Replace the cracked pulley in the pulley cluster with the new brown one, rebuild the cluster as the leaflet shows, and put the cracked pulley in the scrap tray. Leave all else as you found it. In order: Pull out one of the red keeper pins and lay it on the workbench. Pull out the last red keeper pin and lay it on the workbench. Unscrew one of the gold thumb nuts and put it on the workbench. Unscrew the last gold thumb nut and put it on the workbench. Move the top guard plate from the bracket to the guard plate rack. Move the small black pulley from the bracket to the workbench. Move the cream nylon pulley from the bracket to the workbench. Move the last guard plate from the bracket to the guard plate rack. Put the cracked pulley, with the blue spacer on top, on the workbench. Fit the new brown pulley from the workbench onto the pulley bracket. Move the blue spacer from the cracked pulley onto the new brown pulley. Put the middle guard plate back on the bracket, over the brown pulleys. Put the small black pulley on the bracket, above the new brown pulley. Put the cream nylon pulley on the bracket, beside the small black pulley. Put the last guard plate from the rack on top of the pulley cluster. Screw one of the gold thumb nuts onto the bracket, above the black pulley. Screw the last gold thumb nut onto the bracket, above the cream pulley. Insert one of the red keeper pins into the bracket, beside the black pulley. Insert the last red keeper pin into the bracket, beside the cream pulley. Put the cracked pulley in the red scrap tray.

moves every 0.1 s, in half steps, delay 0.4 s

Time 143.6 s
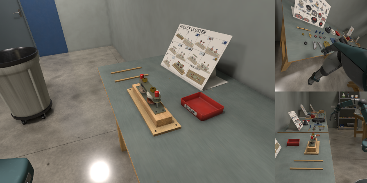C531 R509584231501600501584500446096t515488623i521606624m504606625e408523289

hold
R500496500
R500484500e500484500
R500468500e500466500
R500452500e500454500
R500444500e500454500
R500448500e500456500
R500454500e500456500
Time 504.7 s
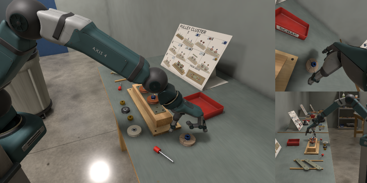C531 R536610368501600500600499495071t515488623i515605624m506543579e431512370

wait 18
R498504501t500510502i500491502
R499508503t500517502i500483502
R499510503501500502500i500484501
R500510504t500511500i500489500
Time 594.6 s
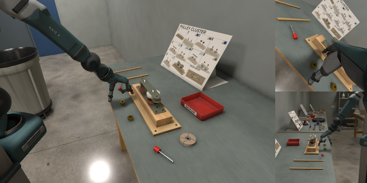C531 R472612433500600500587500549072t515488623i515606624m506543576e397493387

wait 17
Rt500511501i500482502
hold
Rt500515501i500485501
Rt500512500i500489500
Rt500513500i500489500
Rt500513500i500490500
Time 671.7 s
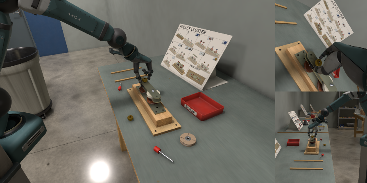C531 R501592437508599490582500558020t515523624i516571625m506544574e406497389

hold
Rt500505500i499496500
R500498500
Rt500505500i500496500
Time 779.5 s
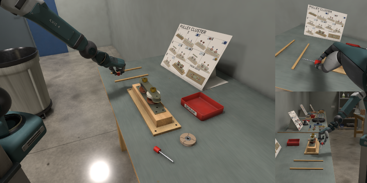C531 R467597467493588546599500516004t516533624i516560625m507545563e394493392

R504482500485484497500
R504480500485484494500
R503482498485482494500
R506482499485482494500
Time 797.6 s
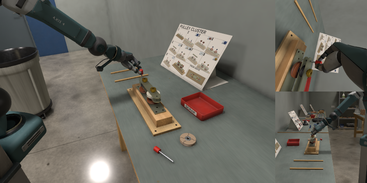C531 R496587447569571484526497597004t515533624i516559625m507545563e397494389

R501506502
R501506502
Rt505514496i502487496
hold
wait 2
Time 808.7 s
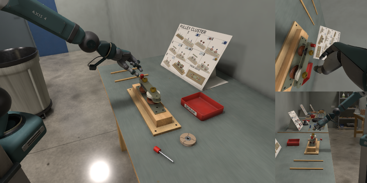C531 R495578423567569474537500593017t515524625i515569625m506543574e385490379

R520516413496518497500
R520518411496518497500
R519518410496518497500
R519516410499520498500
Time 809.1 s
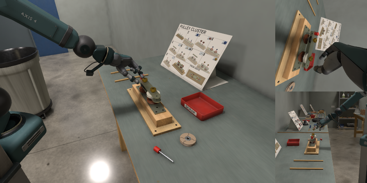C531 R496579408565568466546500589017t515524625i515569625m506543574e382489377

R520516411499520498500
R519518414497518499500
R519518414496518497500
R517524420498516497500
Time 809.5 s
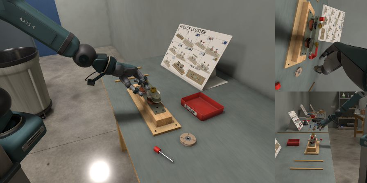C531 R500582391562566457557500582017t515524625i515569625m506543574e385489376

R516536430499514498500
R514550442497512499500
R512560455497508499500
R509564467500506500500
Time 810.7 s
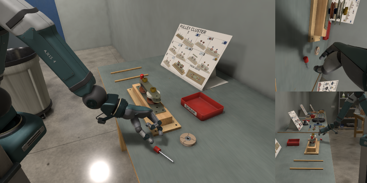C531 R507609360551564443574500567017t515524625i515569625m506543574e411498371

hold
R500500500
R500502500
R499506498
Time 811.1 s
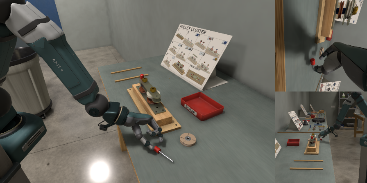C531 R507615360552564443574500568017t515524625i515569625m506543574e417501371

R500508496
R500510496500502500500
R498512497
R497512499
R500512500
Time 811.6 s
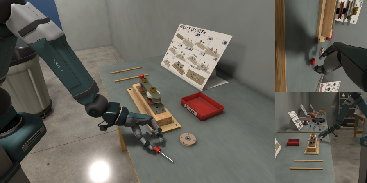C531 R507616360551564443574500567017t515524625i515569625m506543574e418502371

R503512501
R503512501
R500508500
R500506500
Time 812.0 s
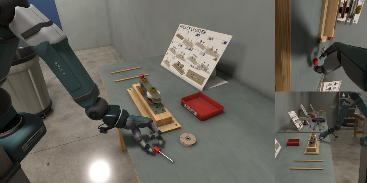C531 R507619359551564443574500567017t515524625i515569625m506543574e420503370

R498506501
hold
R498504501
hold
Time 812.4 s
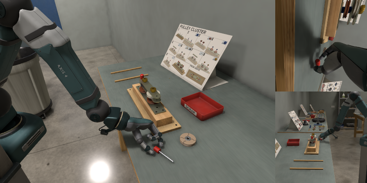C531 R507620359551564443574500567017t515524625i515569625m506543574e422504370

hold
hold
R500498500t500505500i500496501
R500496500
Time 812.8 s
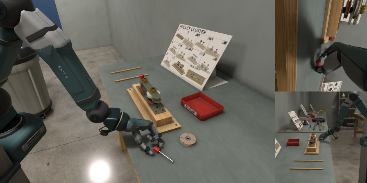C531 R507621359551564443574500567017t515524625i515569625m506543574e422505370

Rt500505500i501495500
Rt500505500i501493500
Rt500504500i501493500
Rt500504500i500494500
Rt500501499i500497499
Rt500506498i501493497m500500499
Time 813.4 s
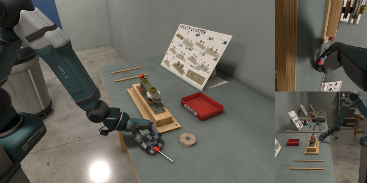C531 R507621359551564443574500567011t515529624i515566626m506543574e422505370

Rt501512496i502488496m500500497
Rt501516495i502486495
Rm500500497
Rt501514496m500500497
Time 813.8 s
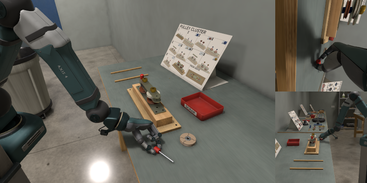C531 R507621359551564443574500567006t515531625i515561626m506543574e422505370

Rm500500497
Rm500500497
hold
Rm500500497
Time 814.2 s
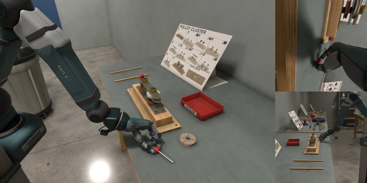C531 R507621359551564443574500567004t515533624i516560625m506544571e422505370

R500496500
R500478500
R500462500m500500497
R500456500503502501500
R503462501506504503500
R504468503507504505500m500501498
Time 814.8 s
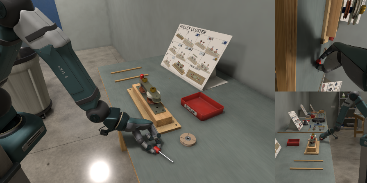C531 R507621359551564443574500567004t515533624i516560625m506544567e422504370

R501470502507504508500
R499468503507504508500
R501468502508506507500
R502466503510506506500
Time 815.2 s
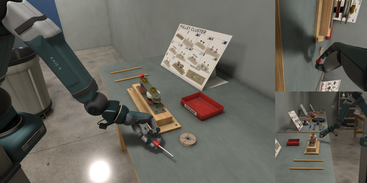C531 R507613359550566444575500566004t515533624i516560625m507544564e415500370

R502464503508506507500
R500466504508506507500
R503466505510506506500
R503470505511508508500
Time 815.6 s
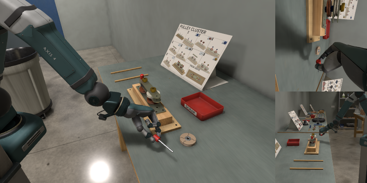C531 R507607360545571446577500564005t515533624i516560625m507545562e409497371

R501476506512508509500
R504480507511508508500
R502484508511508508500
R502486508512510509500
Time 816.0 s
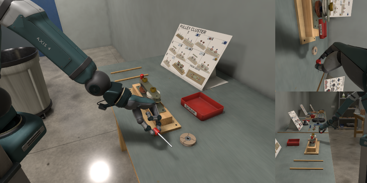C531 R507600361539577449580499560005t515533624i516560625m507545562e404495371

R502486508514510508500
R503484510514512508500
R503484510514512508500
R505482509513512507500
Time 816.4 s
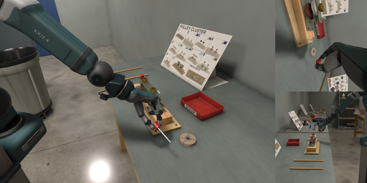C531 R507596362532583454583499555005t515533624i516560625m507545562e401494372

R503482510515514506500
R503480510516514507500
R502482508516516507500
R504482507515516506500
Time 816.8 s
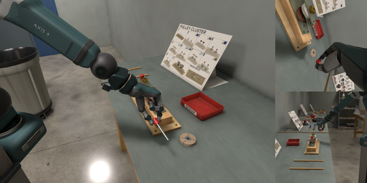C531 R508593364522589460588500548005t515533624i516560625m507545562e400493372

R504482507515518506500
R504480507516518505500
R502480508516520505500
R500480509516520505500
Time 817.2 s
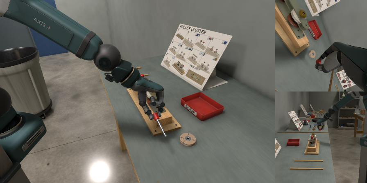C531 R508589366514593467592500539005t515533624i516560625m507545562e400493372

R499480510516520505500
R500482509517520502500
R502482508517522502500
R503482510517522502500
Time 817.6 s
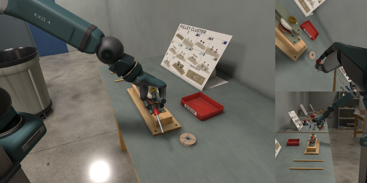C531 R508585368507597477596499526005t515533624i516560625m507545562e400493372

R501482511519522501500
R501482511519522501500
R499482510518522499500
R499482507518522499500
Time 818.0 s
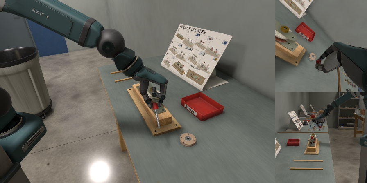C531 R508582371502599489599499512005t515533624i516560625m507545562e399493372

R499482507517522497500
R501484511517522497500t502514496
R501486513517520497500
R503488517517518497500
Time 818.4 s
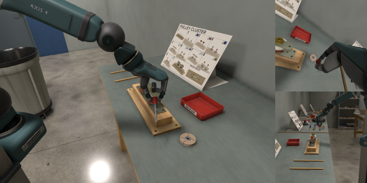C531 R508578373501600501600500496005t515533624i516560625m507545562e397492372

R502492520516518496500
R503494521516516496500
R502494524515514494500
R502494524515514494500
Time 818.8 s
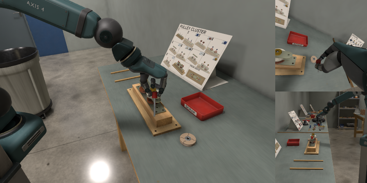C531 R508575376503599514598500480005t515533624i516560625m507545562e395492373

R502496524515512494500
R503496526513512495500
R503496526513510495500
R502496524513510495500
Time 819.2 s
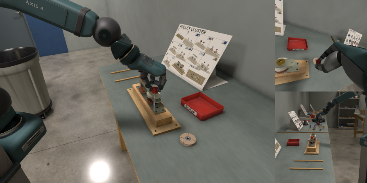C531 R509573381508597524595500469005t515533624i516560625m507545562e394491373

R501496522515510494500
R501496522514510492500
R500496521512508493500
R500496521510506494500
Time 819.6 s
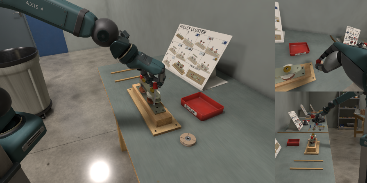C531 R510572386514593533592500461005t515533624i516560625m507545562e393491374

R500498521510506494500
R501498522512506493500
R503496521512506493500
R502498520510506494500
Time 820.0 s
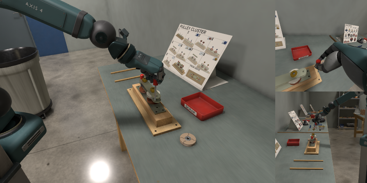C531 R510571391521589540589500454005t515533624i516560625m507545562e391491374

R500502521510504494500
R500506521509504495500
R501508522509502495500
R503510521509502495500
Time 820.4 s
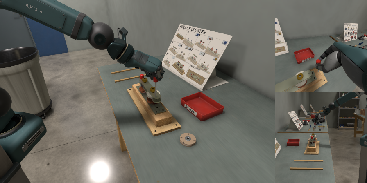C531 R511570395527584546587500450005t515533624i516560625m507545562e391491375

R504512520509502495500
R503518517507502496500
R502524512505500497500
R500516509
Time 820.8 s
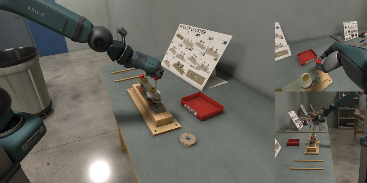C531 R511571399531580551585500448005t515533624i516560625m507545562e391491375

R500508504
hold
hold
hold
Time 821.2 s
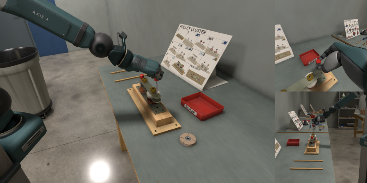C531 R512574403534577554585500447005t515533624i516560625m507545562e393491376

R500502500498498501500
R502504499495496503500
R503504501
R503504501
hold
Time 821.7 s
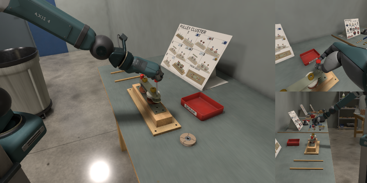C531 R512575403534576555585500447005t515533624i516560625m507545562e394491376

hold
hold
hold
R499500498
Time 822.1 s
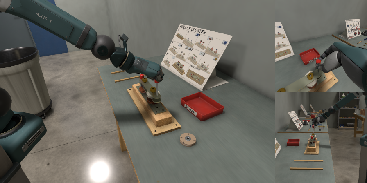C531 R512576403532578553586500449005t515533624i516560625m507545562e395492376

hold
R500502500
hold
R500504500
hold
R497504499
R497504499
R498508501
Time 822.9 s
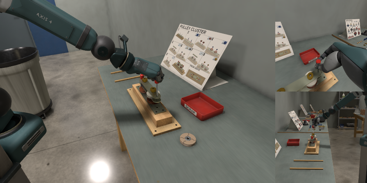C531 R512577403532578553586500448005t515533624i516560625m507545562e395492376

R500508500
R500508500
R500508500
R500510500
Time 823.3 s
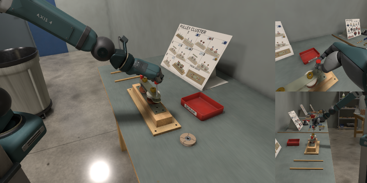C531 R512578403532578553586500448005t515533624i516560625m507545562e395492376

R500510500
R500508500
R500506500
R500504500
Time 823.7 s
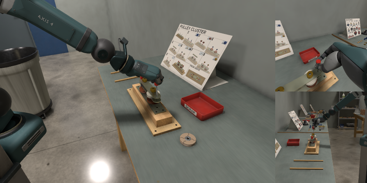C531 R512579403532578553586500448005t515533624i516560625m507545562e396492377

R500504500
R497504499
R498504501
R500504500
